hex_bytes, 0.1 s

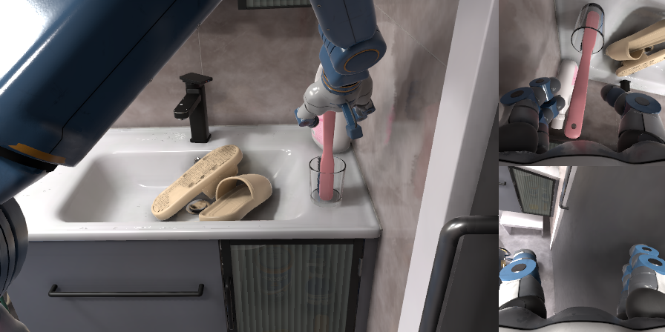R 106 197 -27, 42 58 70, 90 -37 -23, 115, tips 0 -72 116, 15 70 117, -15 70 117. L 132 308 710, 3 76 65, -97 19 -17, 49, tips 0 36 116, 15 -36 117, -15 -35 117. Camera 1360, -2 50 87, 100 4 0

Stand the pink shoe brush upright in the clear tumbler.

8008008008008008000008008008008008008008008008008278056F87EB82C80D928800800800800800800800800800
